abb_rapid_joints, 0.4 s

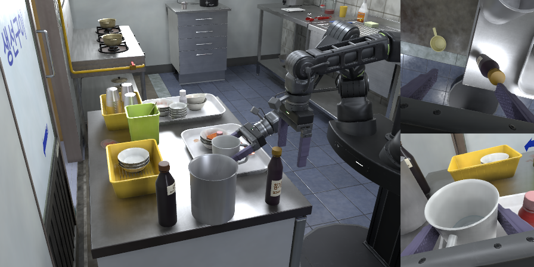R joints -53 49 -44 121 11 -36 8, 661 -66 81, 90 8 -43, 9 -100 0, 97. L joints -29 26 -27 78 -9 80 6, 550 199 217, 0 0 -100, 0 -100 0, 110. Torso joints 535. Camera 1056 1050 777, -23 -86 -46, -96 27 -1
T_ROB_R: MoveAbsJ [-53.0,48.5,-43.6,120.6,10.7,-36.0,7.8], vmax, fine, tool0;
T_ROB_R: g_MoveTo 96.7;
T_ROB_L: MoveAbsJ [-28.9,26.2,-27.1,77.7,-8.6,80.2,5.7], vmax, fine, tool0;
T_ROB_L: g_MoveTo 110.0;
Set_torso [535.4];

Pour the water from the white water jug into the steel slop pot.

T_ROB_R: MoveAbsJ [-54.6,46.3,-44.7,121.1,11.0,-34.3,6.6], vmax, fine, tool0;
T_ROB_R: g_MoveTo 87.8;
T_ROB_L: MoveAbsJ [-29.0,26.1,-27.1,77.8,-8.6,80.2,5.8], vmax, fine, tool0;
